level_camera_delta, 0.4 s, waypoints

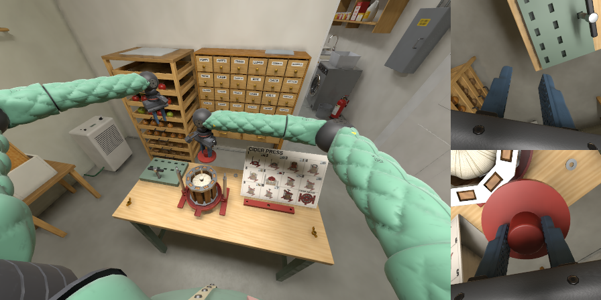R -97 548 579, 0 100 1, -77 0 63, 35. L -362 447 742, 0 100 0, -71 0 -70, 32. Camera 799, 0 67 74, 100 0 0

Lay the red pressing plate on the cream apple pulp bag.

R485495409499500500465 L500500499
